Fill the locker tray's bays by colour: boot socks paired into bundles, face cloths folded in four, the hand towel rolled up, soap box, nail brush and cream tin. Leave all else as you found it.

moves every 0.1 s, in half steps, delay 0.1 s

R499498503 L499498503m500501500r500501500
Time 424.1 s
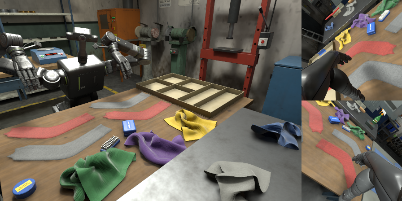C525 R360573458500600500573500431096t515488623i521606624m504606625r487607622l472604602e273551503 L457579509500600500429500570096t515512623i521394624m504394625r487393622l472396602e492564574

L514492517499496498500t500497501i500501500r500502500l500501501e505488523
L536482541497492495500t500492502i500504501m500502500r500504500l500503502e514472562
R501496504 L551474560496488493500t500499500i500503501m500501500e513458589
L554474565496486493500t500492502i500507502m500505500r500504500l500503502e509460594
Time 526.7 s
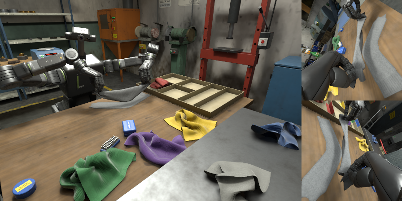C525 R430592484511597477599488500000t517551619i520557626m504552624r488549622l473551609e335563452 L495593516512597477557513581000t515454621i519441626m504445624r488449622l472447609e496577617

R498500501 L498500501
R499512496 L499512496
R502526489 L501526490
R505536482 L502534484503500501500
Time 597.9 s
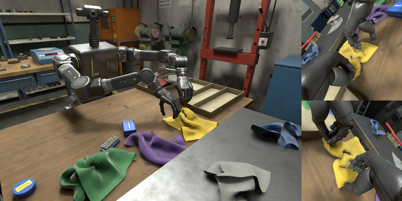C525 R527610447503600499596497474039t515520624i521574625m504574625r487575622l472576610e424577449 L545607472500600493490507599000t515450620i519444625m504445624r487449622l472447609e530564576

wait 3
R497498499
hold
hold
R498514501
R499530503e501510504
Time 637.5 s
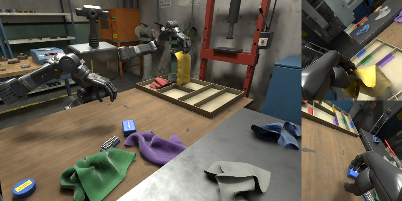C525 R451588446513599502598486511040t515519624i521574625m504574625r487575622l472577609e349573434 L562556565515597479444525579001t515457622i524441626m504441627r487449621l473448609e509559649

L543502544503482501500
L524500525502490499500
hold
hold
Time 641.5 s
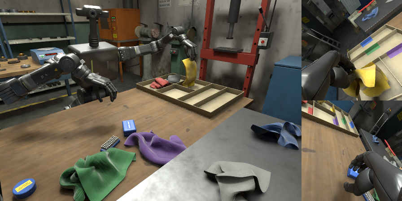C525 R451588446513599502598486511040t515519624i521574625m504574625r487575622l472577609e349573434 L574569568512598487433517572001t513457622i522441626m504441627r487449621l473448609e510559647

L516520480504500502500
L516522480505498504500
L517524482e515494483
L517524482502500503500e513494484
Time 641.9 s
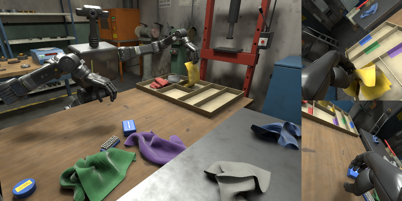C525 R451588446513599502598486511040t515519624i521574625m504574625r487575622l472577609e349573434 L577574564509599490433514573001t513457622i522441626m504441627r487449621l473448609e514559643

L517524482502500503500e516496480
L517526479505500504500e520496475
L519526478
L518522476504500502500
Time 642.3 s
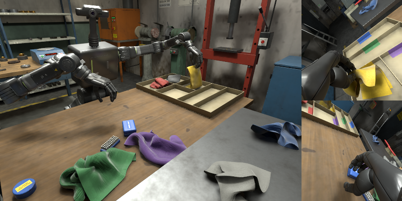C525 R451588446513599501598486511040t515519624i521574625m504574625r487575622l472577609e349573434 L581580560506600493432510573001t513457622i522441626m504441627r487449621l473448609e517558639

L517524479504500502500
L517524479505500504500
L517526479
L517526479504500502500
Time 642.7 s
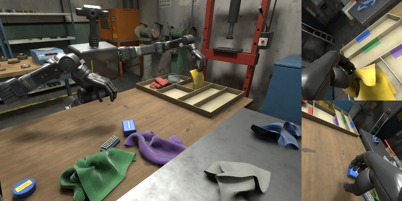C525 R451588446513599502598486511040t515519624i521574625m504574625r487575622l472577609e349573434 L586586555503600496432505573001t513457622i522441626m504441627r487449621l473448609e521558633

L519528481504500502500r500501500
L516526477504500502500
L515524479504500502500
L508514487
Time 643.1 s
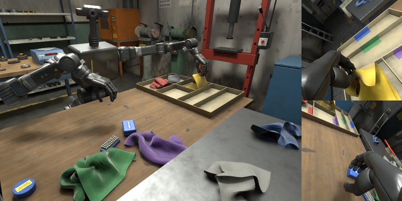C525 R451588446513599502598486511040t515519624i521574625m504574625r487575622l472577609e349573434 L590593551501600499432502573001t514457622i522441626m504441627r487449622l473448609e524558627

hold
hold
hold
hold
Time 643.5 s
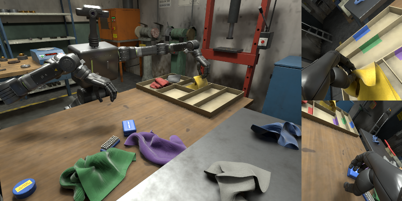C525 R451588446513599502598486511040t515519624i521574625m504574625r487575622l472577609e349573434 L591595549500600500432500573001t514457622i522441626m504441627r487449622l473448609e525559625

hold
hold
L493498507503502505500
L487498513508504509500
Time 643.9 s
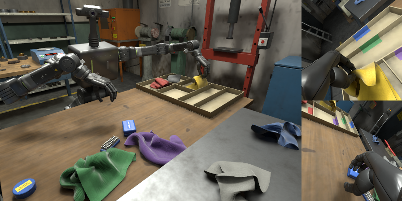C525 R451588446513599502598486511040t515519624i521574625m504574625r487575622l472577609e349573434 L591595549500600500432500573001t514457622i522441626m504441627r487449622l473448609e525559625

L484498515510504508500
L484498515510504508500
L485500517511506510500
L485500517511506510500
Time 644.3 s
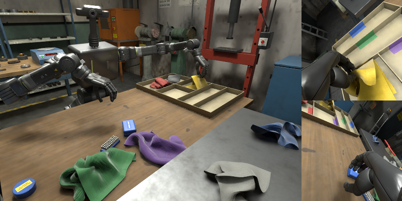C525 R451588446513599502598486511040t515519624i521574625m504574625r487575622l472577609e349573434 L588595553494600507435491575001t514457622i522441626m504441627r487449622l473448609e525558625

L485504517511504510500
L482506516511504510500
L482508516512504511500
L485510517514506510500
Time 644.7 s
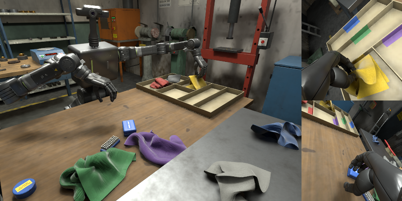C525 R451588446513599502598486511040t515519624i521574625m504574625r487575622l472577609e349573434 L585597557487598515438480576001t514457622i522441626m504441627r487449621l473448609e525558624

L487512516514506510500
L485512514513504508500
L487512513513504508500
L488512510510502508500
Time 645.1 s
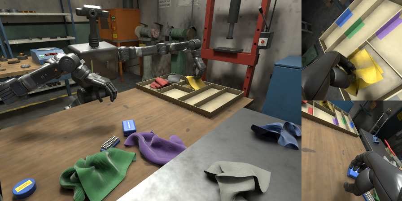C525 R451588446513599502598486511040t515519624i521574625m504574625r487575622l472577609e349573434 L582599560482595524442470576001t514457622i522442626m504441626r487449621l473448609e526558622

L489512509510502508500
L489514509510502508500e503494491
L491516508512502507500
L491514508509500506500
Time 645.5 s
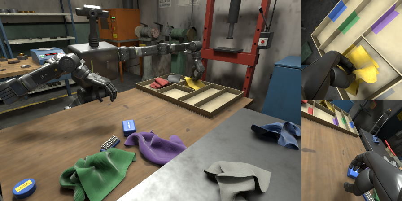C525 R451588446513599502598486511040t515519624i521574625m504574625r487575622l472577609e349573434 L580603563476592532446460574001t514457622i522442626m504441626r487449621l473448609e526558621

L493510504508500505500
L497502502
Li498519492
hold
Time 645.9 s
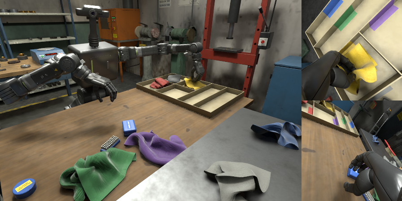C525 R451588446513599502598486511040t515519624i521574625m504574625r487575622l472577609e349573434 L579605564474589536447455572001t514457622i522442626m504441626r487450621l473448609e527558619

hold
Lt505475488
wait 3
L497498499i499520492m501512495
L501504497497500499500
L502508496496500498500
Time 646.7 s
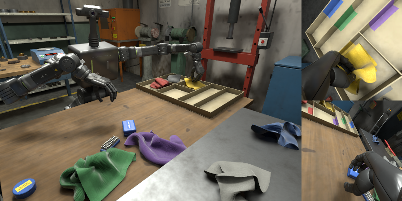C525 R451588446513599502598486511040t515519624i521574625m504574625r487575622l472577609e349573434 L579605563474590536447456573001t513457622i519441626m504442627r487450621l473448609e527558619

L504510495496500498500t506474487m501512494r501501500l500501500
L504510495496502498500
L504512495496502498500
L502512496495500496500
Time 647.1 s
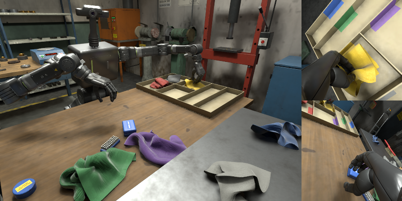C525 R451588446513599502598486511040t515519624i521574625m504574625r487575622l472577609e349573434 L581608562475591533447459574001t512457622i519441626m504442627r488450622l473449609e527559619

L503510498494500494500
L502510499490500492500
L500510500489500490500
L498510501489500490500
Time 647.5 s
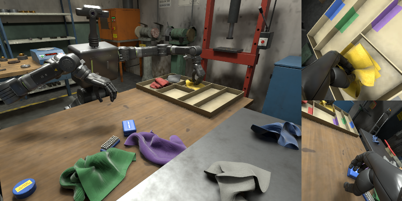C525 R451588446513599502598486511040t515519624i521574625m504574625r487575622l472577609e349573434 L582610561478593529446464576000t512457622i519441626m504442627r488450622l473449609e526560621

L500506500492500495500
hold
hold
L497498499
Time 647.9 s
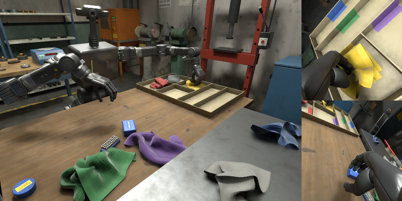C525 R451588446513599502598486511040t515519624i521574625m504574625r487575622l472577609e349573434 L582612561482595524445470578000t512457622i518441626m504442627r488450621l473449609e525561624

L497498499499500498500
L497500502494500494500
L497502502489500490500
L496504505485498488500
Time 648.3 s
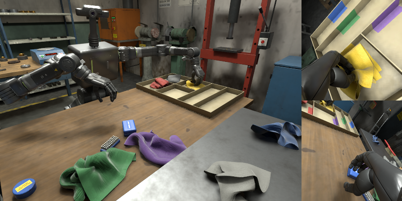C525 R451588446513599502598486511040t515519624i521574625m504574625r487575622l472577609e349573434 L582612561484596522444473579000t512457622i518441626m504442627r488450621l473449609e525561626

L495504503485498488500
L495506503485500488500
L497506502485500488500t506475488
L495506503488500493500t505482492i502516494m500509495r499498500l499498500
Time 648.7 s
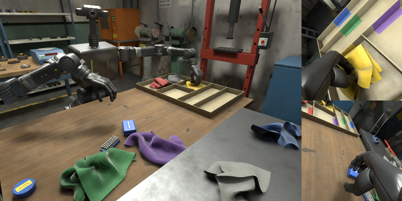C525 R451588446514599502598486511040t515519624i521574625m504574625r487575622l472577609e349573434 L582613561493599511442487580000t512457622i518441626m504442627r488450621l473449609e521562632

L494504506493500497500t504496499i502507497m500504497r499494500l500495500
L494504506496500498500t503509502i502499499m500498499r500493500l499490500
L494506506496500498500t502508502i500501499m500501499r500493500l500495500
L494506509496500498500t502514502i500495499m500495499r500492500l500494500
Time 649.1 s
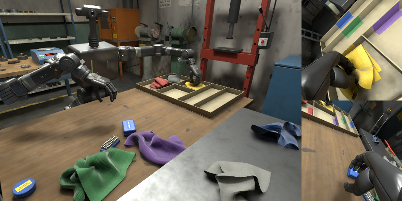C525 R451588446513599502598486511040t515519624i521574625m504574625r487575622l472577609e349573434 L581613562496600507442492581003t513458623i521441626m504441626r487446621l472444609e519562636

L493504512t501509501i500497499m500498499r500495500l500496500
R498498501 L493502512497500499500t500514500i500491499m500492499r500491500l500493500
L492500510496500498500t500509500i500495500m500496500r500496500
L492500510t500513500i499490500m500490500r500492500l501492500
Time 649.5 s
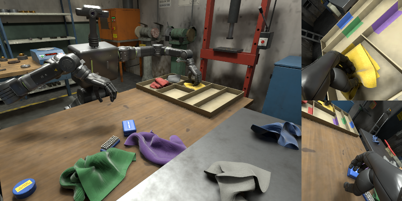C525 R451588446513599502598486511040t515519624i521574625m504574625r487575622l472577609e349573434 L580614563497600504441495581022t516472624i521436624m504436624r487436621l472436609e517562639

L494500509498500497500t500509500i499492501m500492501l500494500
L495500508496500498500t500510500i499488500m500487500r500491500l500490500
L495500508496500498500t499501500i500490500r500494500l500494500
L493500507t500501500i500488500m500488500r500493500l500492500
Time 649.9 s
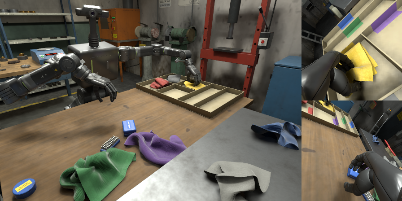C525 R451588446513599502598486511040t515519624i521574625m504574625r487575622l472577609e349573434 L579614565499600501441499581044t515484624i520425625m504425625r487428621l472426610e515562642

L493498507498500497500m500491500
L495490503
L497480502i500498500m500497500
L497474499i501501500m500500501
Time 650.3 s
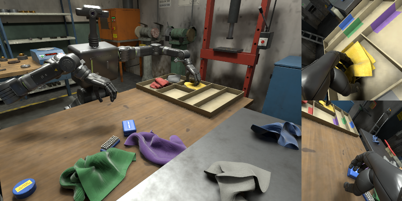C525 R451588446513599502598486511040t515519624i521574625m504574625r487575622l472577609e349573434 L578613566501600500441501581053t515484624i520416625m504416624r487423621l472420610e513562644

L497472499i501505500m500506501
L497472499i500506501m500507501
L497470499
L493468497498500501500i500503500
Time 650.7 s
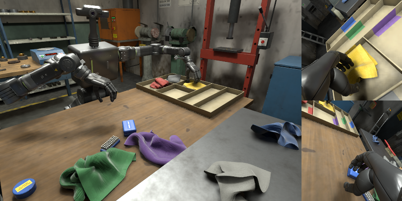C525 R451588446513599502598486511040t515519624i521574625m504574625r487575622l472577609e349573434 L578608565501600500441501581049t515484624i521420625m504421625r487423621l472420610e513562644

L488464496497500499500m500501500
L483462496i500501500
L482462495498500497500
L485462495496500498500
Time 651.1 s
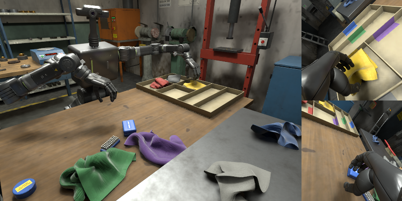C525 R451588446513599502598486511040t515519624i521574625m504574625r487575622l472577609e349573434 L576601565501600499441502581047t515484624i521423625m504422625r487423621l472420610e513561645

L485464495
L490476499
hold
L498496501
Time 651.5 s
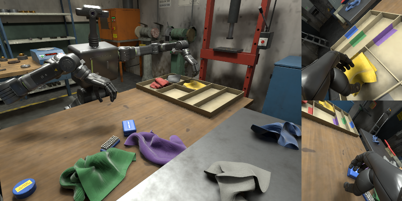C525 R451588446513599502598486511040t515519624i521574625m504574625r487575622l472577609e349573434 L574596564502600497441504581047t515484624i521423626m504422625r487423621l472420610e512561645

hold
L499498498r500501500l500501500
L507510496t500496500i500503500m500502500
L515522493502498499500t500498500i500502500
L519530492503498501500t500497500i500502500r500501500l500501500
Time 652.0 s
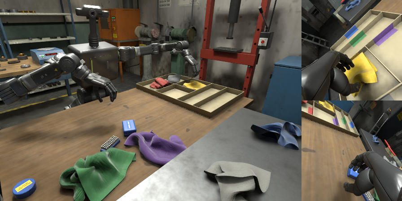C525 R451588446513599502598486511040t515519624i521574625m504574625r487575622l472577609e349573434 L575597563502600497441504581046t515483624i521423626m504423625r487423621l472421610e513561645

L520530490501498502500t500492499i500504499m500503499r500502500l500502500
L520530490501498502500t500499500i500501500m500501500
L518528491t500496500i500503500m500502500r500502500l500502500
L518528491503498501500t500501500i500499500m500500501
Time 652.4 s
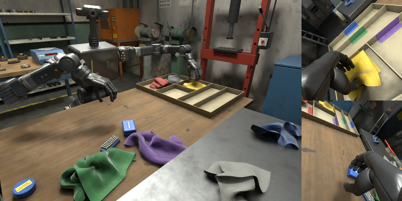C525 R451588446513599502598486511040t515519624i521574625m504574625r487575622l472577609e349573434 L580604561501600499440502580037t516478624i521427625m504426625r487425621l472423610e515562641

L518530491t500501500m500501500
L512526492i500499500
L503522501
L497520502
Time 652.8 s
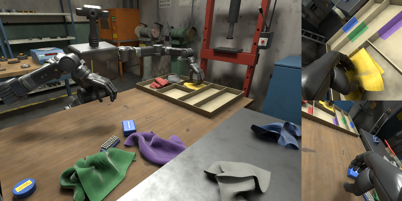C525 R451588446513599502598486511040t515519624i521574625m504574625r487575622l472577609e349573434 L583611560500600500439500580038t515479624i521426625m504426625r487426621l472424610e518563638

L497518502
L498514501
L498510501t499501501
L497510499
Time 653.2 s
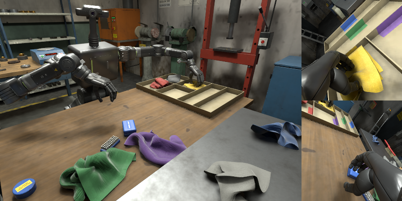C525 R451588446514599501598486511040t515519624i521574625m504574625r487575622l472577609e349573434 L583614560501600500439501580038t515479624i521426625m504426625r487426621l472424610e518563638

L498512501t499504501i500498500m500498500r500498500l500498500
L497510502i500497500m500497500
L494508506501500502500t500505500i500496500m500496500r500497500
L494508506t500508500i501495500m500494500r500497500l500497500
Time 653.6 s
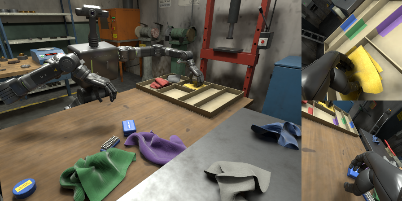C525 R451588446514599502598486511040t515519624i521574625m504574625r487575622l472577609e349573434 L583615560501600499439501580039t515479624i521425625m504425625r487424621l472422610e518563638

L494508506l500498500
L493508507t500511500i501493500m500493500r500496500l500496500
L493506507t500509500m500494501r500497500
L494506506t501510500i500492500m500492501r500495500l500495500
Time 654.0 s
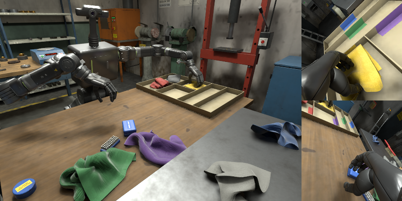C525 R451588446513599502598486511040t515519624i521574625m504574625r487575622l472577609e349573434 L582615561501600499439501579052t514487624i521420625m504420624r487420621l472419610e517563639

L494504506t501508500i500493500m500492501r500495500
L494504506t501507500i500491500m500491501r500493500l501496500
L496504505t500501500i500491500m500491501r500493500l501496500
L495504503t500499500i500492500m500491501r500493500l501498500
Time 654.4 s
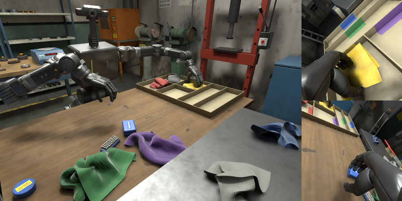C525 R451588446514599502598486511040t515519624i521574625m504574625r487575622l472577609e349573434 L582615562501600499439501579069t515497624i521413625m504413625r487414621l472413610e516563640

L495504503t500497500l500498499
Li500499500m500497500r500501500l499500500
L497504502t500493501i500505501m500503500r500507500l500502500
Lt500489500i500509501m500505500
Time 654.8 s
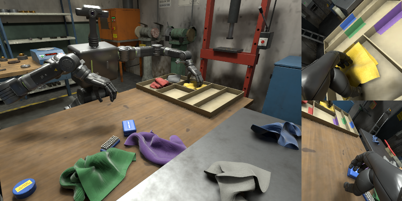C525 R451588446514599502598486511040t515519624i521574625m504574625r487575622l472577609e349573434 L581615562501600499439501579071t515494624i521408625m504408625r488410621l473413610e516563641

Lt500487500i500510501m500506500
Li500509500r500503500l499499499
Lt500496499i500507499m500505500r500505500l499501498
Li500506499m500505500r500506500l499502498
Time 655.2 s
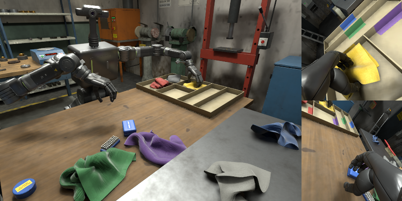C525 R451588446513599502598486511040t515519624i521574625m504574625r487575622l472577609e349573434 L581615562501600499439502580052t516482624i521415626m504414625r488416621l474418611e516563641

Li500506500m500505500r500507500l499504498
Lt500501500r500506500l499503499
L498496504
L498484504t500501501m500502501r500503500l500502500
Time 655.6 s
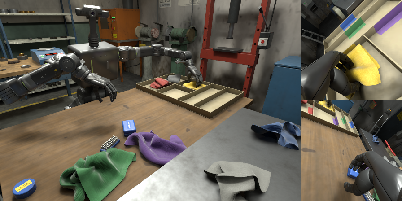C525 R451588446513599502598486511040t515519624i521574625m504574625r487575622l472577609e349573434 L581615562501600499439502580048t516482624i521419625m504418625r488422621l472422609e516563641

L495474503
L493466500r500502500
L488460496t500501500r500500501
L481458493498504497500t500504500i500497500m500498500r500496500l500496501
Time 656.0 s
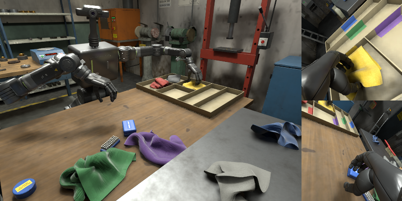C525 R451588446513599502598487511040t515519624i521574625m504574625r487575622l472577609e349573434 L581611563500600500439500579047t515483625i521422626m504420626r488425621l472423609e515563641

L476460492496508498500t500505500r500493500l500493500
L471460492496510498500t500505500i500496500r500493500l500493500
L470460491496508498500t500501500i500501500m500501500r500498500l500498499
L470460491496508498500
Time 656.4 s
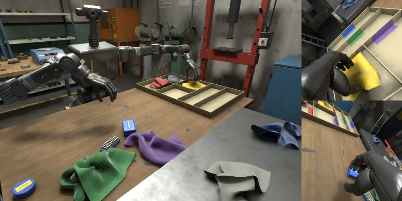C525 R451588446513599502598486511040t515519624i521574625m504574625r487575622l472577609e349573434 L576602561502600497444503583054t515488625i521418626m504418626r488419622l472416609e514562643

L467458490496508498500t500498500i500501500m500501500r500503500l500504500
L468460492496508498500t500492499i500503499m500502499r500503500
L477468494496508498500t500497500i500502500m500503500
L488482496t500495500i500503500m500502500
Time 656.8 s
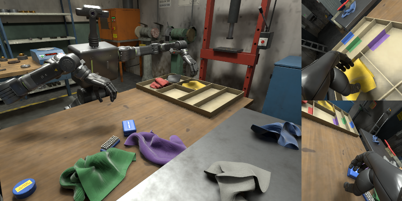C525 R451588446513599502598486511040t515519624i521574625m504574625r487575622l472577609e349573434 L570594558504600494448507585048t515483624i521421625m504420625r488422622l472420609e513561645

Lt500490499i500506500m500504500
Lt500501500i500501500m500501500
Li500499500
hold
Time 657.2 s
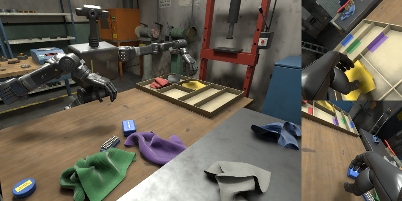C525 R451588446513599502598486511040t515519624i521574625m504574625r487575622l472577609e349573434 L569593558504600494450507586040t515479624i521425625m504423625r488422622l472420609e512561645

L497498502 B500499500
B503493500
B508480500
B514467500
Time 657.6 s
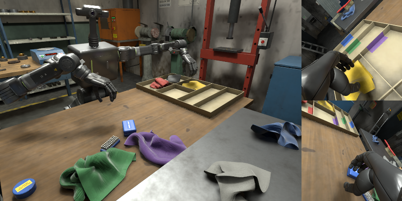C525 R451588445513599501598487511040t515519624i521574625m504574625r487575622l472577609e348573433 L569593557504600493450508586045t515483624i521423625m504423625r488422622l472420609e512561644

B519456500
B523448500
B524444500
B522447499
